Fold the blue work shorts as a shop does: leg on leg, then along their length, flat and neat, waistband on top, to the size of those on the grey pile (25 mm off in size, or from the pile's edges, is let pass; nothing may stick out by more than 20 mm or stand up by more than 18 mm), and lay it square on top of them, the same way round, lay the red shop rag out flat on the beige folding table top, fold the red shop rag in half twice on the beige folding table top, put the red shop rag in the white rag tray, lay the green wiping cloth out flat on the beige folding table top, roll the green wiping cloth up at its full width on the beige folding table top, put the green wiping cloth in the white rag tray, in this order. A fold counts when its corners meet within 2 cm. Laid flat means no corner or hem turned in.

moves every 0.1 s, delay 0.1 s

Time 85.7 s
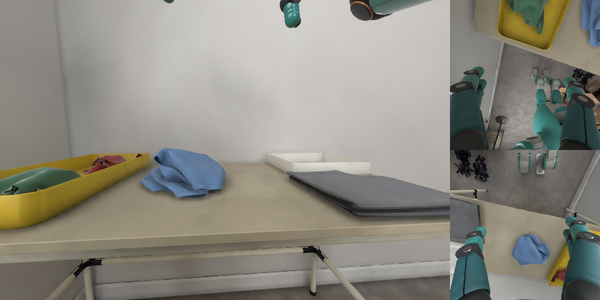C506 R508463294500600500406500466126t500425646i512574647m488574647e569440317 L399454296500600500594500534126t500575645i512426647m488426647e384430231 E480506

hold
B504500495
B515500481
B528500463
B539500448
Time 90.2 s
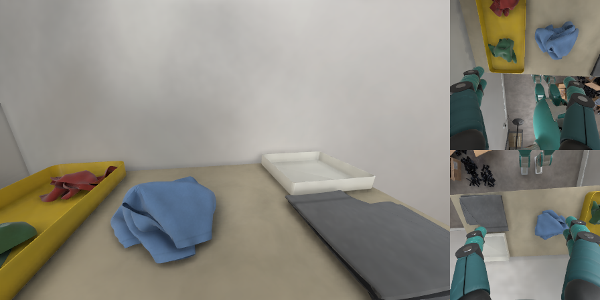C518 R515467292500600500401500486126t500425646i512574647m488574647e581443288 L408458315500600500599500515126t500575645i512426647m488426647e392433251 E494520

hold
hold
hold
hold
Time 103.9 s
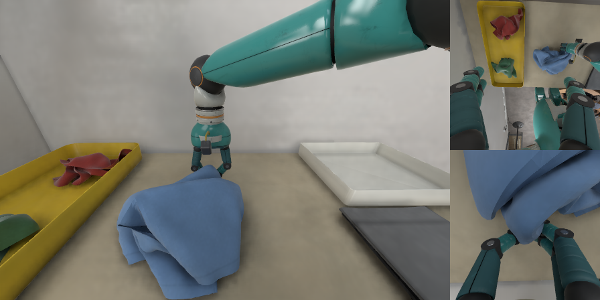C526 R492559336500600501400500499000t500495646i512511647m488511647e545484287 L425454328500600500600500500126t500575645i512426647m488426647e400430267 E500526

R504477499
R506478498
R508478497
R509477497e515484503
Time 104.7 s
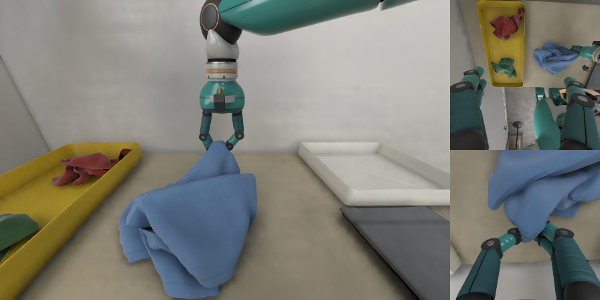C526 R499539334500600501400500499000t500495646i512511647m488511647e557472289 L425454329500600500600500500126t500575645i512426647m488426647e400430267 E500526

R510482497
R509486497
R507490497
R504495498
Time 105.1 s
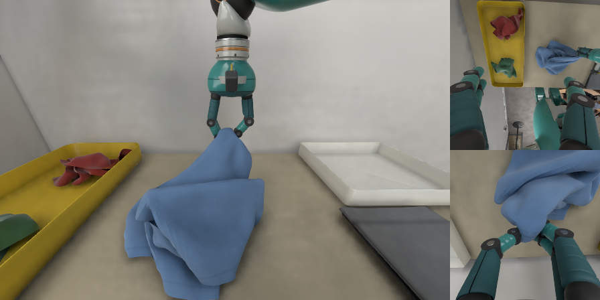C526 R503531333500600501400500499000t500495646i512511647m488511647e563468289 L425454329500600500600500500126t500575645i512426647m488426647e400430267 E500526

hold
hold
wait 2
R503500501 L504507501500497500500t500496500i500504500m500504500e499497497
R505500501 L508514502500493500500t500488500i500512500m500512500e499496496
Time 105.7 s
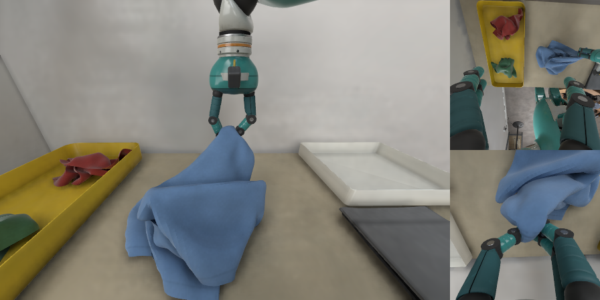C526 R504531333500600500400500499000t500495646i512511647m488511647e564467289 L425454329500600500600500500126t500575645i512426647m488426647e400430267 E500526

R508500501 L513521502500490500500t500488500i500512500m500512500e498497497
R510500502e508497499 L517527502500487500500t500490500i500511500m500511500
R511502502 L519533503500485500500t500493500i500511500m500511500
R511498503 L521532504501485500500t500494500i500511500m500511500
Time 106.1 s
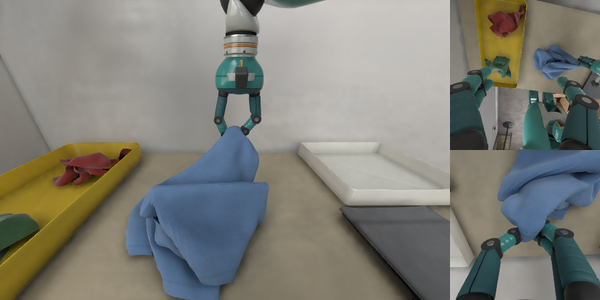C526 R507531333500600500400500500000t500495646i512511647m488511647e567467289 L431463330500600500599500515107t500563646i512439647m488439647e399429267 E500526

R512502502 L521537505500484500500t500494500i500511500m500511500
R513501503 L521536505500484499500t500494500i500511500m500511500
R513500503 L521536505500484499500t500493500i500511500m500511500
R514500503 L520537504500484500500t500492500i500511500m500511500e507508509
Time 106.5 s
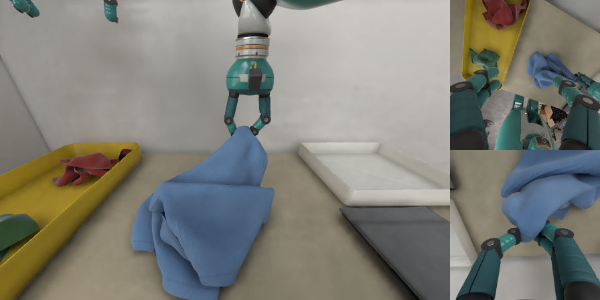C526 R512531334500600500400500499000t500495646i512511647m488511647e571467289 L440478332500600500592500538087t500556646i512451647m488451647e400434270 E500526

R513501503 L520537505500484500500t500491500i500512500m500512500
R513501503 L519537506500483500500t500491500i500505500m500505500
R513501503 L519538504500483500500t500491500i500505500m500505500
R513502502 L519537503500484500500t500492500i500503500m500503500
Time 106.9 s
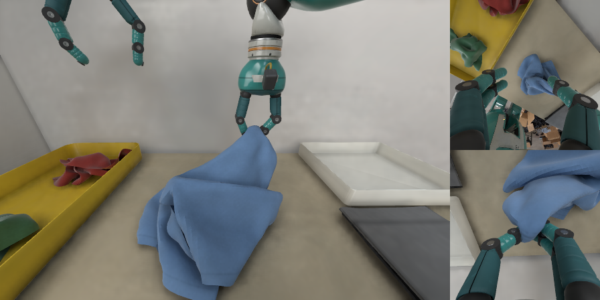C526 R518531336500600500400500499000t500495646i512511647m488511647e575467288 L449495334500600500580500560065t500546646i512464647m488464647e404438274 E500526

R513504502 L518537503500484500500i500501500m500501500
R513507503 L519537504501484500500t500493499i500507499m500507499
R513511503 L519537504501485500500t500497500i500501500m500501500
R514514503 L518538504500485500500t500493499i500505499m500505499
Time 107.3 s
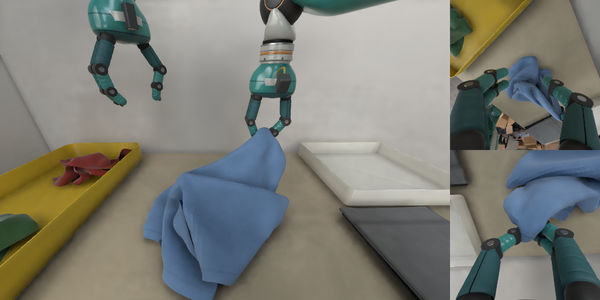C526 R524533337500600500400500499000t500495646i512511647m488511647e579468287 L457512335499600500562500578055t500538646i512466647m488466647e409445279 E500526

R514517503 L518539504500484499500t500498500i500499500m500499500
R513519503 L518539504500484499500
R513520502e506507498 L515538503501485500500i500498500m500498500
R513519502 L513535503501487500500
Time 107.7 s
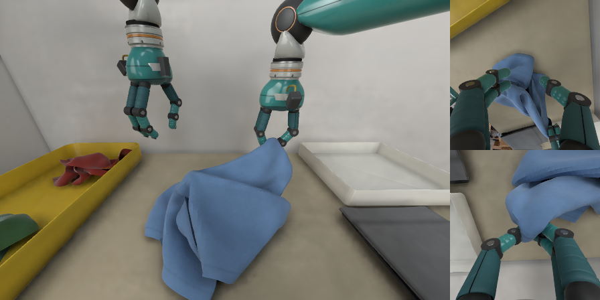C526 R530541338500600500400500499000t500495646i512511647m488511647e582472286 L465529337500600499542500591048t500533645i512468646m488468646e415453284 E500526

R511514501 L512527502500490500500
R508511501 L509520502500493500500
R504505501 L504511501501496500500
L501504500
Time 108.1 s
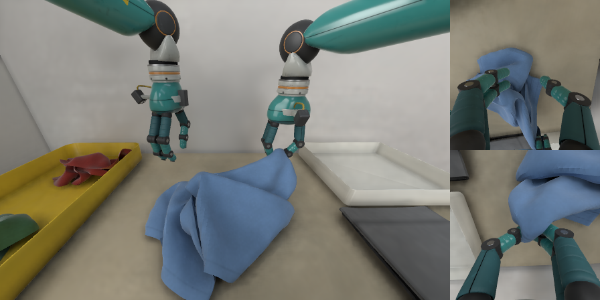C526 R535547339500600500400500499000t500495646i512511647m488511647e584475285 L470541338500600500526500596049t500534646i512467646m488467646e421460287 E500526

L500500500500500500500
hold
hold
L508500502500501500500t500496500i500504500m500504500
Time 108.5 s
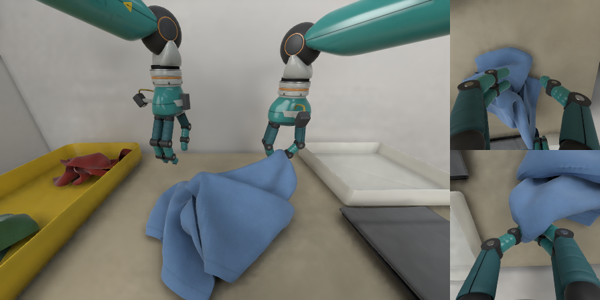C526 R535548339500600500400500499000t500495646i512511647m488511647e584475285 L471542338500600500525500597049t500534646i512467646m488467646e422461287 E500526

L517501505500502500500t500493499i500505500m500505500
L525503509500503500500t500497500i500503500m500503500
L529507511500503500500t500492498i500506499m500506499
L530510511500504500500t500501500i500501500m500501500
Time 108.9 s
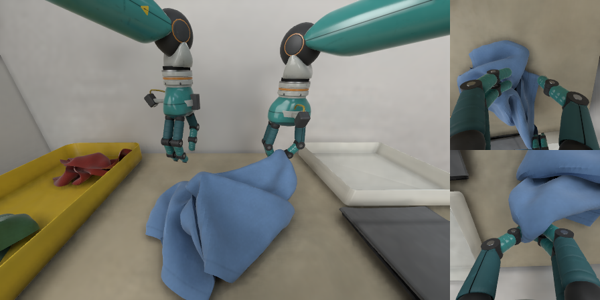C526 R535548339500600500400500499000t500495646i512511647m488511647e584475285 L477543341500600500528500596041t500529645i512471646m488471646e428463288 E500526

L528511510500505500500
L522513507500505500500
L516516504500504500500
L509520502501503500500
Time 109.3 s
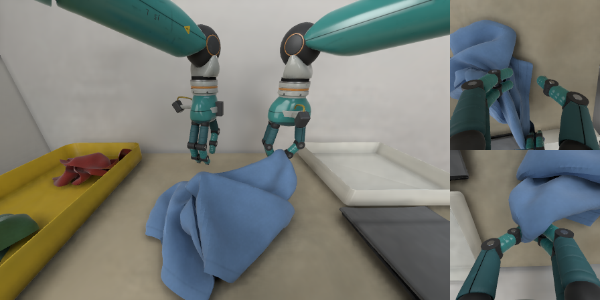C526 R535548339500600500400500499000t500495646i512511647m488511647e584475285 L489548345500600499534501594040t500529645i512472646m488472646e443470289 E500526

L505523501
L502526501
L502528500
L502524500
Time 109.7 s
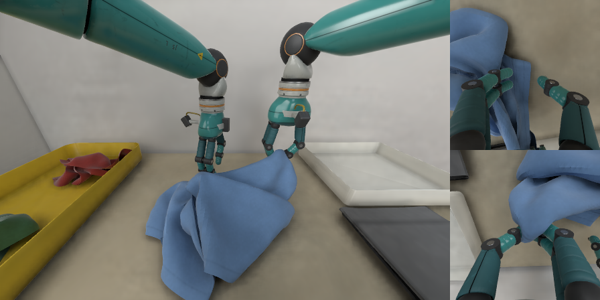C526 R535548339500600500400500499000t500495646i512511647m488511647e584475285 L492558345500600500537501593040t500530645i512472646m488472646e449477288 E500526

L501518500
L500510499
hold
hold
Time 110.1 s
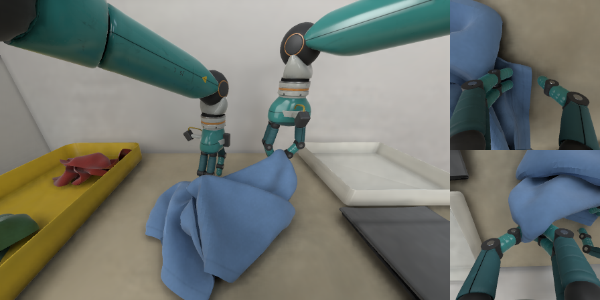C526 R535548339500600500400500499000t500495646i512511647m488511647e584475285 L493566345500600500537500593040t500530645i512472646m488472646e452483287 E500526

hold
hold
L500501501
L500502501
L500503500
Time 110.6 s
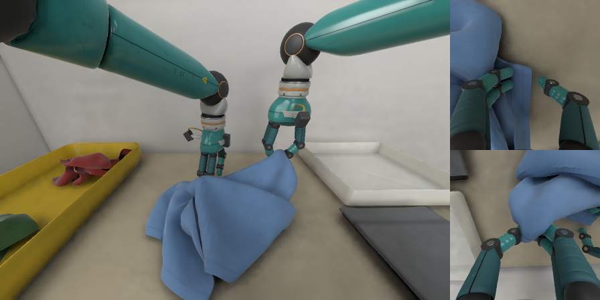C526 R535548339500600500400500499000t500495646i512511647m488511647e584475285 L493567345500600500537500593040t500530645i512472646m488472646e452483287 E500526

hold
L500502499
L500503499
L500503500
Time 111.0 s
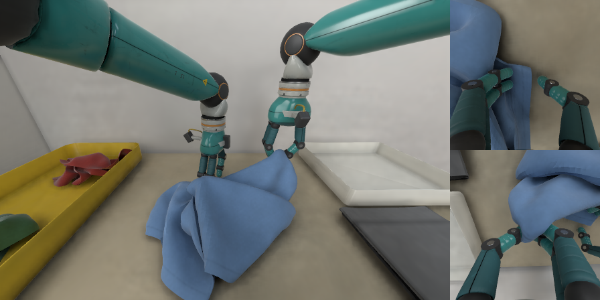C526 R535548339500600500400500499000t500495646i512511647m488511647e584475285 L493567345500600500537500593040t500530645i512472646m488472646e453484287 E500526

L500503500
Lm500499500
L500502500i500499501
Lm500499501
Li500498501
Lm500499501
Lm500498501
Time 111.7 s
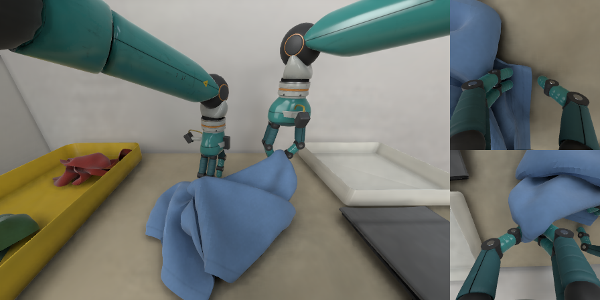C526 R535548339500600500400500499000t500495646i512511647m488511647e584475285 L492568345500600500537501593040t500530645i512472646m488472647e453484287 E500526

Lt500496500i500504500m500505500
Li500505500
Lm500505500
Lt500496500i500505500m500505500
Lt500496500i500504500m500505500
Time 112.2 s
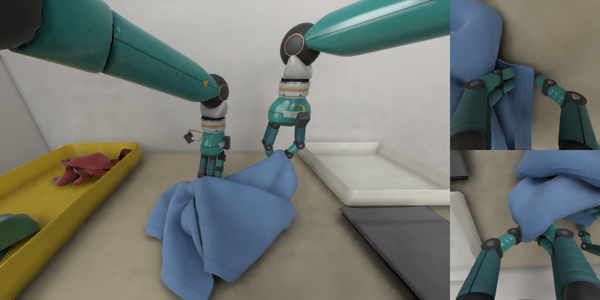C526 R535548339500600500400500499000t500495646i512511647m488511647e584475285 L492568345500600499537501593033t500526645i512476646m488476647e453484287 E500526

Li500504500m500505500
Lt500496500i500504500m500505500
Lt500496500i500504500m500505500
Lm500505500
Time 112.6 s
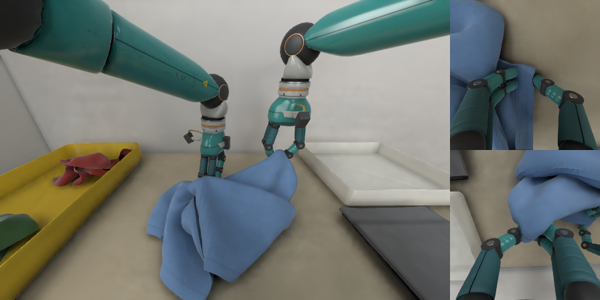C526 R535548339500600500400500499000t500495646i512511647m488511647e584475285 L492568345500600500537501593024t500522645i512480646m488481646e453484287 E500526

Lt500496500i500504500m500505500
Lt500496500m500504500
Li500503500m500504500
Lt500496501i500503501m500504501
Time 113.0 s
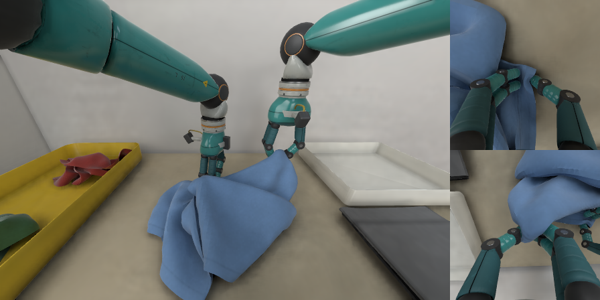C526 R535548339500600500400500499000t500495646i512511647m488511647e584475285 L492568345500600500537500593015t500517645i512484646m488486646e453484287 E500526

Lt500496501i500503501m500504501
Lt500496500i500504500m500505500
Lt500494500i500505500m500506500
Lt500494500i500505500m500506500
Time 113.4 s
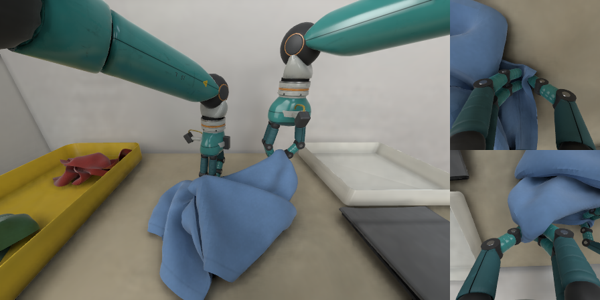C526 R535548339500600500400500499000t500495646i512511647m488511647e584475285 L492568345500600500537500593008t500514646i512487646m488490647e453484287 E500526

Lt500494500m500505500
Lt500493499i500505500m500506500
Lt500497499i500505500m500506500
Li500506500m500502499
L500503500i500506499
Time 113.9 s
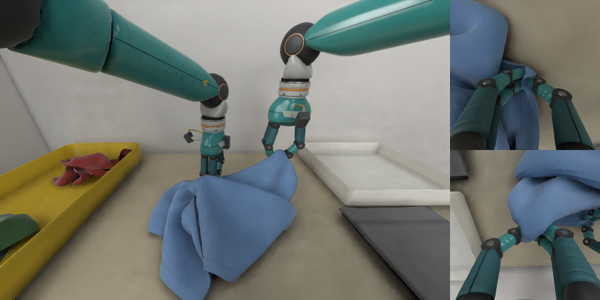C526 R535548339500600500400500499000t500495646i512511647m488511647e584475285 L492568345500600500537500593001t500510647i512491647m488494648e453484287 E500526

Li500507499
L500502500t500495498i500502499m500503499
Lt500484492i500510495m500512495
Lt500474485i500518490m500519490
Lt500468480i500523487m500524487
Lt500470481
